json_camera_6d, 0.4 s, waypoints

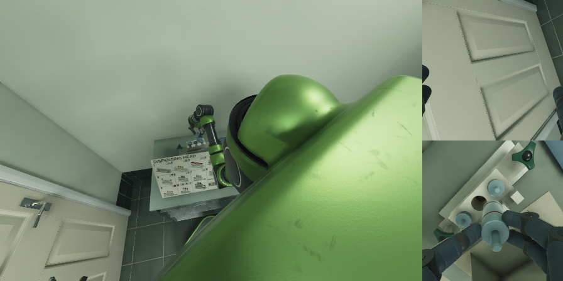R -92 -45 946, 3 59 81, 91 32 -26, 21, tips 0 -19 145, 12 18 146, -12 20 146. L -571 596 568, -65 18 74, 65 63 42, 126, tips 0 75 145, 12 -74 147, -12 -74 147. Base. Head -52 55. Camera 992, 0 -57 -82
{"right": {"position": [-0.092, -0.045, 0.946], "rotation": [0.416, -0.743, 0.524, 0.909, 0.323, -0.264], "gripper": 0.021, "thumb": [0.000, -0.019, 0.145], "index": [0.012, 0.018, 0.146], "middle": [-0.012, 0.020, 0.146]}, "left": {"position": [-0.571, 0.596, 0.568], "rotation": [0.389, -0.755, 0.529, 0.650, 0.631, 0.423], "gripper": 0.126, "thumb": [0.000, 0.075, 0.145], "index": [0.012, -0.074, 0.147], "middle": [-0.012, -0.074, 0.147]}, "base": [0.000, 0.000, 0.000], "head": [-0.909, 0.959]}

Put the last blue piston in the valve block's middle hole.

{"right": {"position": [-0.116, -0.032, 0.977], "rotation": [0.416, -0.743, 0.525, 0.909, 0.323, -0.265], "gripper": 0.006, "thumb": [0.000, -0.008, 0.141], "index": [0.012, 0.009, 0.144], "middle": [-0.012, 0.011, 0.143]}, "left": {"position": [-0.572, 0.597, 0.568], "rotation": [0.389, -0.754, 0.529, 0.649, 0.632, 0.423], "gripper": 0.126, "thumb": [0.000, 0.075, 0.145], "index": [0.012, -0.074, 0.147], "middle": [-0.012, -0.074, 0.147]}, "base": [0.000, 0.000, 0.000], "head": [-0.907, 0.959]}
